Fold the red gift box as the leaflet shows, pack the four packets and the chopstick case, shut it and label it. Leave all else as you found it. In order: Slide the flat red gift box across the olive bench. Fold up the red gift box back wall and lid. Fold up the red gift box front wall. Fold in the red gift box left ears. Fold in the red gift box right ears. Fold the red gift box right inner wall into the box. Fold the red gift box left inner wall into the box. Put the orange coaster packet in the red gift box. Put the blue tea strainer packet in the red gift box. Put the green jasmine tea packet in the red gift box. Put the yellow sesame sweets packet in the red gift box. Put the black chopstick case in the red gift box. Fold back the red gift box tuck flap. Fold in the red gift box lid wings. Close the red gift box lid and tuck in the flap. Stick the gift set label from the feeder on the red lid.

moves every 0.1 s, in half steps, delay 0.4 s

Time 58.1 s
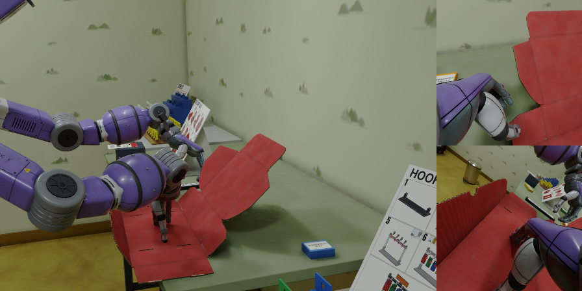C512 R461623566501600503476498597096t516490623i521606624m504606625r487607622e422576487 L479607635500585447404486476039t515480624i521426625m504426625r487425622e387566626

hold
hold
hold
hold
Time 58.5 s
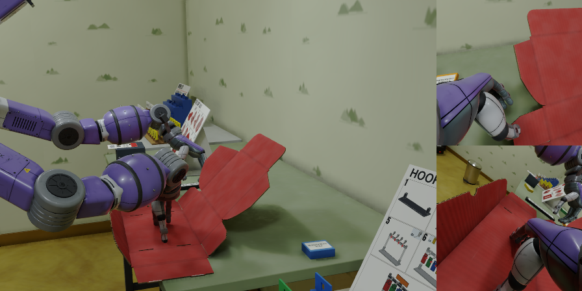C512 R461623566501600503476498597096t515490623i521606624m504606625r487607622e422576487 L479607635501586448404486476039t515480624i521426625m504426625r487425622e387567626

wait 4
L497530495497500511500
L492556491496500520500
L483546487
L474518482501500498500
L468506480502500492500
L467504479503500490500
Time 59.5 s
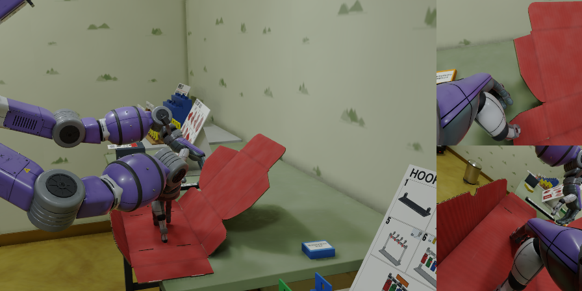C512 R461623566501600503476498597096t515490623i521606624m504606625r487607622e422576487 L478613634494584447405479476039t515480624i521426625m504426625r487425622e390563624

L459498475502500486500
L446490471504500478500
L434486461506500475500
L440486444506502475500
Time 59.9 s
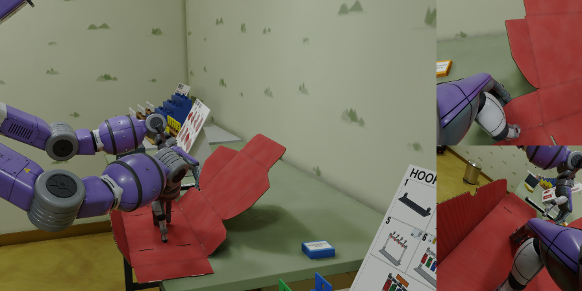C512 R461623566501600503476498597096t516490623i521606624m504606625r487607622e422576487 L472615630498586448405483476039t515480624i521426625m504426625r487425622e380578625

Rt500503501 L457488428504502478500i500502500
L493494420502502488500
Rm502489502 L516492434499502496500i500503500
L504476478
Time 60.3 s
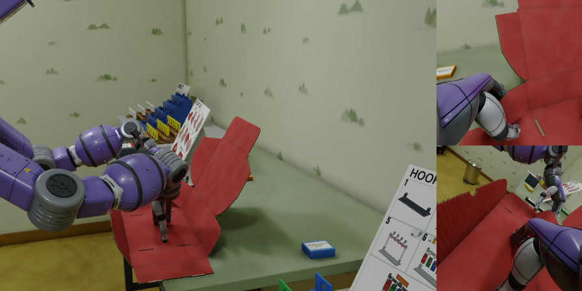C512 R461623566501600503476498597096t516490623i521606624m504606625r487607622e422576487 L460612622513587453403501475040t515480624i521424625m504426625r487425622e361595624

L478456525
L456438549
L437434543498500499500
L414456522500500494500i500499500e436514518
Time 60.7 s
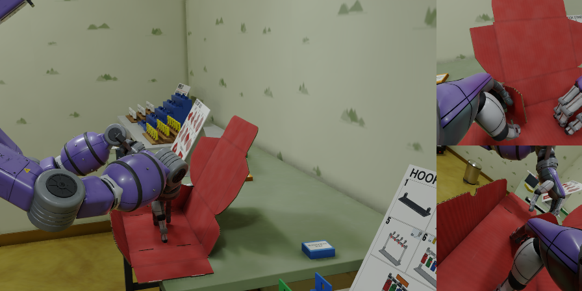C512 R461623566501600503476498597096t515491623i521606624m504606625r487607622e422576488 L459609610518587453403507476039t515480624i521427625m504426625r487425622e358599619

L394480503504500487500e402530499
L386500488505502485500e379534484
L386510482503502484500e370530473
L397520481502502486500e374522462
